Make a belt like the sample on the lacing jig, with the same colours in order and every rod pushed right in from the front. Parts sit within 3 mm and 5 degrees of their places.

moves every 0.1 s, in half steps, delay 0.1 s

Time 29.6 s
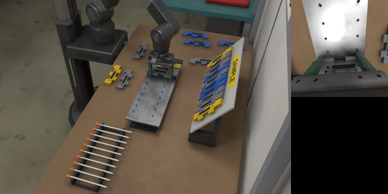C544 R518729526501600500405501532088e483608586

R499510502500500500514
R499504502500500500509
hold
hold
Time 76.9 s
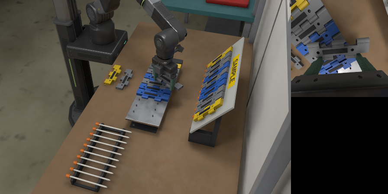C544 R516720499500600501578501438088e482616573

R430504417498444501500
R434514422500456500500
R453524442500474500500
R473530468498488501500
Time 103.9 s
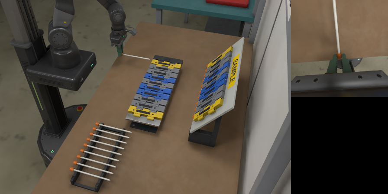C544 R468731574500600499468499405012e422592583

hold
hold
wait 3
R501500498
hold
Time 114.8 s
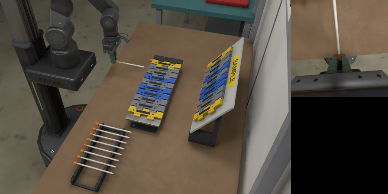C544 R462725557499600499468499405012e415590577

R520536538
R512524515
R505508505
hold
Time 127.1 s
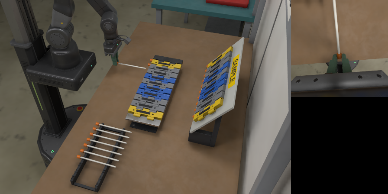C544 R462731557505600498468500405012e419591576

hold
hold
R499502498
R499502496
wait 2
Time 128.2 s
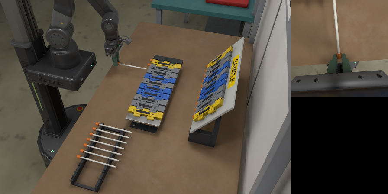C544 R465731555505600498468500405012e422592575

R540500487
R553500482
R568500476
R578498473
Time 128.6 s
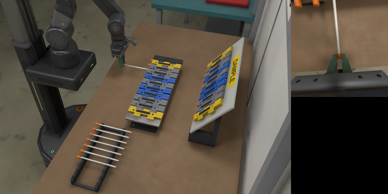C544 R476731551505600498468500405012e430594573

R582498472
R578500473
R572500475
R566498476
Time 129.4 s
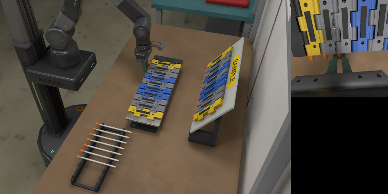C544 R501731543505600498468500405012e445601569

R502498499
hold
R502500499499500498514
R502500499499500498507
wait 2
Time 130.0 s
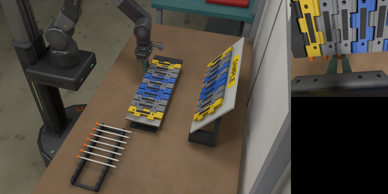C544 R501731543505600498468500405019e445601569

R494496500
R478472502
R461450500
R447448479
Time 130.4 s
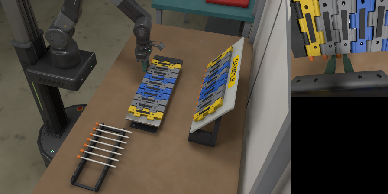C544 R497726543505600498468500405019e439598570

R439460448
R439482417501500502500
R439500396
R440508385
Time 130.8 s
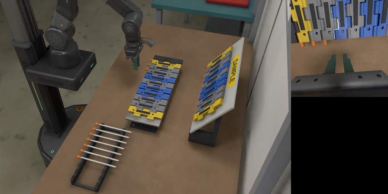C544 R486721530505600499468500405019e430595564

R440508384499500502500
R440510384
R442510383499500502500
R440510384
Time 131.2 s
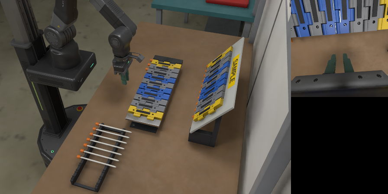C544 R474723506504600499468500405019e430597552

R440510384499500502500
R440508385499500504500
R440508385
R440510384
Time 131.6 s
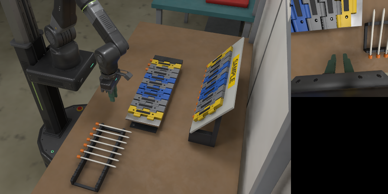C544 R461725481502600500468500405019e429602538

R440510384
R440510385499500502500
R440508385
R440508385501500502500
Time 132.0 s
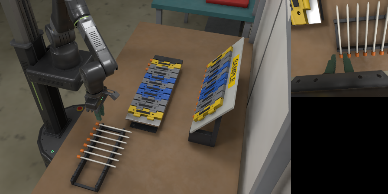C544 R449727456501600500468500405019e426609521

R440508385501500502500
R443510389499500502500
R445512397
R458520420
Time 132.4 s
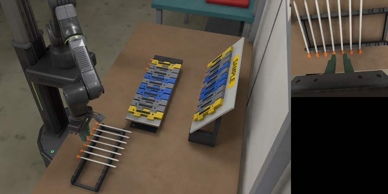C544 R437729431500600500468500405019e423620506

R472526450
R488518478
R495506495
hold
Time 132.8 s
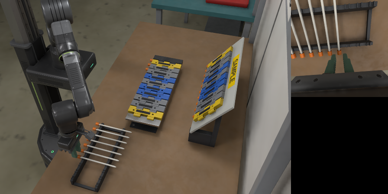C544 R431734422500600500468500405019e421626500

hold
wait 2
R501496504
hold
hold
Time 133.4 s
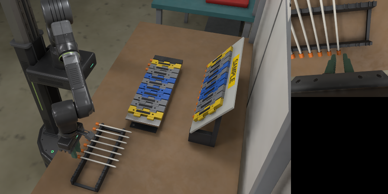C544 R432734422500600500468500405019e422625500

hold
R499510502
R499520504
R499526504
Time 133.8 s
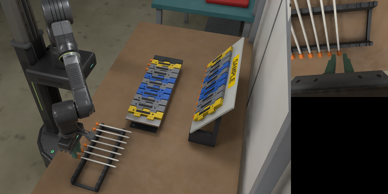C544 R432736422500600500468500405019e422626499

R499524502
R499516502
hold
hold
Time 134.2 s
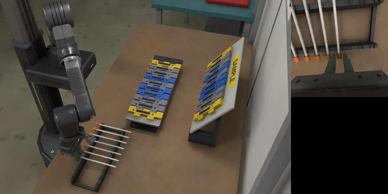C544 R432740422500600500468500405019e422628498

R499496502500500500481
hold
hold
hold
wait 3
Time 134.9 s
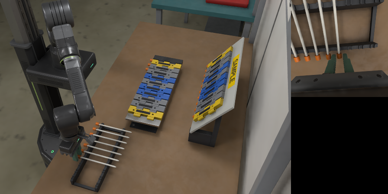C544 R431739422500600500468500405012e422628498

hold
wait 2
R501470512
R506442530
R513434565
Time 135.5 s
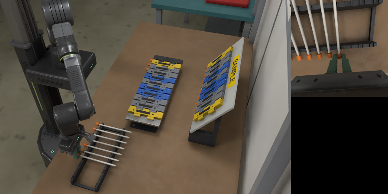C544 R432734424500600500468500405012e422624502

R519448596
R525466617
R526482628
R526492630
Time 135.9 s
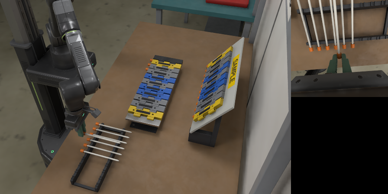C544 R438726451500600499468499405012e422609519

R526494630
R526494630
R526494630
R526496630
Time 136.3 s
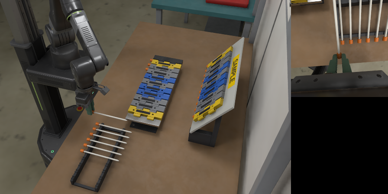C544 R443725478500600499468499405012e422600536

R526496630
R526494630
R528494629
R528494629
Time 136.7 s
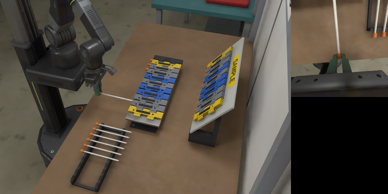C544 R448724502500600499468499405012e419594553

R528494627
R528496627
R528498627
R529508623
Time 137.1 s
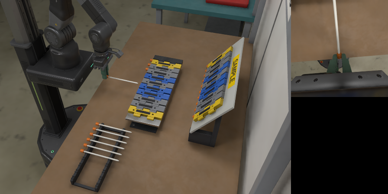C544 R454724529500600499468499405012e414590568

R529518610
R529530577
R522538544
R513526517
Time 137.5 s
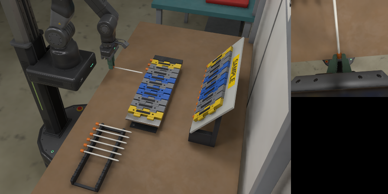C544 R459730547500600499468499405012e420591572

hold
R500500500
R500500500499500498500
R500500500
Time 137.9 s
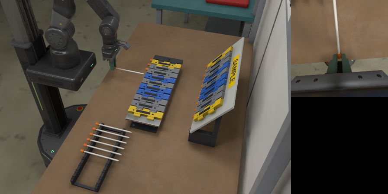C544 R460731547500600500468500405012e421592572

hold
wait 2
R499500498
R499502498
hold
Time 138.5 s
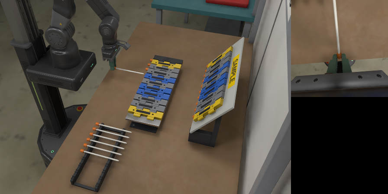C544 R460731547501600500468500405012e421592572

R500500500
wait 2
R506498498
R512498497
R519500493
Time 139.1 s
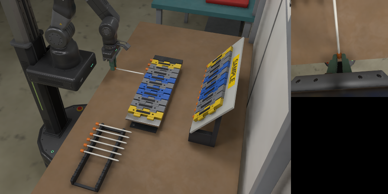C544 R461731547501600500468500405012e422592572

R527500491
R540500487
R551500482
R566500476
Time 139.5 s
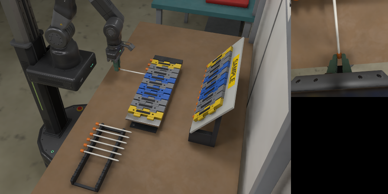C544 R468731544501600500468500405012e428594570

R578500473
R582498472
R580498473
R572500475
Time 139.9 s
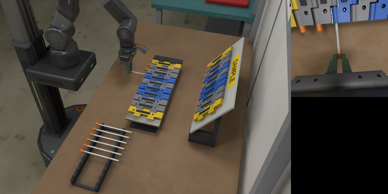C544 R484731539500600500468500405012e438598566

R565500479
R548498485
R530498490
R513498494
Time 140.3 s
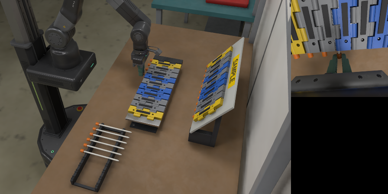C544 R497731534500600500468500405012e445602564

hold
hold
R502498499499500498515
R502498499499500498507
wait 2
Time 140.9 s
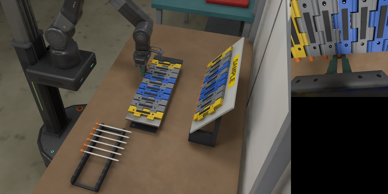C544 R497731534500600500468500405012e446602564

hold
hold
R485490504
R463472508
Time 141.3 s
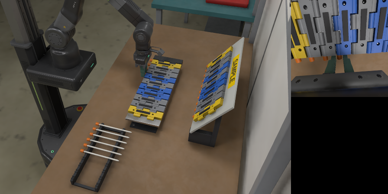C544 R498731534500600500468500405019e444601565

R439462498
R429462473
R428476440
R435492410
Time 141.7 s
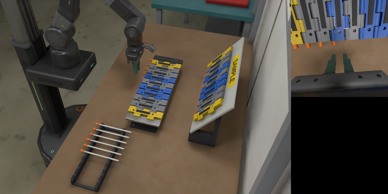C544 R485724531501600500468500405019e432596564

R441504394
R443508387
R442508385
R442508385
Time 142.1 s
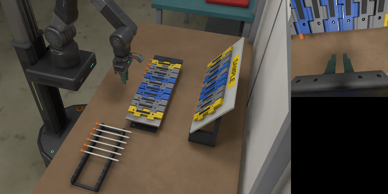C544 R471725505501600500468501405019e430597553

R443508387
R443508387
R442508385499500502500
R442508385
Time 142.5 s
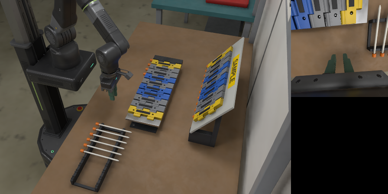C544 R461726484501600501468501405019e429602538

R444506384
R443506387
R443508387
R443508387
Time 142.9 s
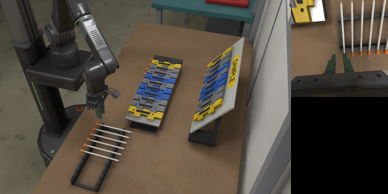C544 R449728459500600501468501405019e427608523

R443508389
R444508393
R453514409
R468524436
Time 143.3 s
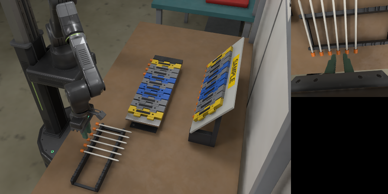C544 R436731433500600501468501405019e423618508

R482522465
R493512488
hold
hold
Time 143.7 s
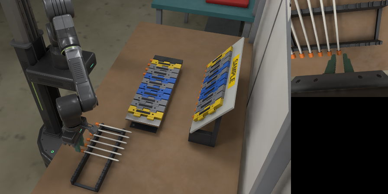C544 R434734428500600500468500405019e423622504

hold
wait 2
R499496504
hold
hold
